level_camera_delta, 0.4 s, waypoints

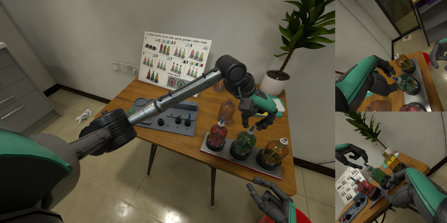R 236 486 159, -51 14 85, 86 0 51, 15, tips 15 32 124, 23 61 125, 6 62 125, -10 40 66, -22 39 60. L 250 377 302, 5 100 2, -99 5 9, 21, tips 15 -29 125, 24 -64 126, 6 -66 125, -10 -40 66, -21 -39 59. Base. Head 27 39. Camera 1303, -4 71 71, 100 5 0

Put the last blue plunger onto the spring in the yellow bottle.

R500500500500500500501t500500500i500500500m500500499r500501500l500500500 L467476537499500501497t500500500i500502500m500502500r499500500l500501500 B500500500
